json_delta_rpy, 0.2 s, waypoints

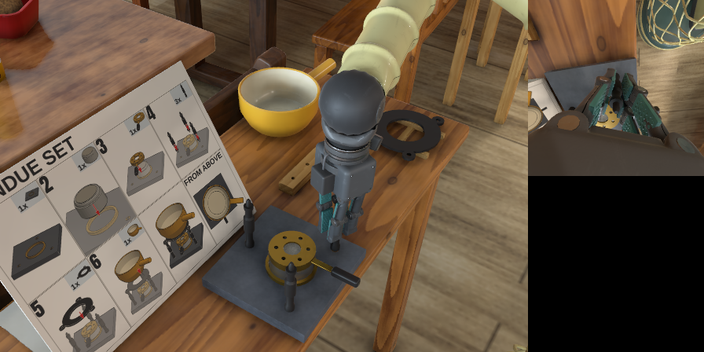R 507 220 84, 0 0 -100, -92 40 0, 14. Camera 215 824 770, 44 -61 -66, -81 -58 0

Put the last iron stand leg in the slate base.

{"arm": {"position": {"x": -1.3, "y": 0.1, "z": -2.3}, "rotation": {"roll": 0.0, "pitch": 0.0, "yaw": -25.6}, "grip": 0.00}}
